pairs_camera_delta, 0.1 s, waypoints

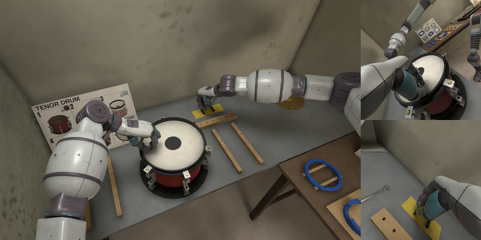R 133 -75 1145, 1 63 77, -62 -60 50, 2, tips 21 47 153, 30 68 154, 6 71 154. L -126 105 805, 16 62 77, -95 30 -4, 6, tips 21 -45 153, 30 -71 155, 6 -72 154. Base. Camera 877, 0 -66 -75

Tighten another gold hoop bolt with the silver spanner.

R: position x=-26 y=+17 z=-19 rotation rx=-0.9 ry=-11.6 rz=-12.9 grip=+27 thumb thumb_x=+0 thumb_y=-14 thumb_z=+0 index index_x=+0 index_y=+14 index_z=+1 middle middle_x=+0 middle_y=+11 middle_z=+0 | L: position x=-1 y=+5 z=+4 rotation rx=-0.2 ry=-0.1 rz=-0.2 grip=+5 thumb thumb_x=+2 thumb_y=+5 thumb_z=+1 index index_x=+0 index_y=+0 index_z=+0 middle middle_x=+0 middle_y=+0 middle_z=+0 | base forward=+0 left=+0 turn_left=+0.0
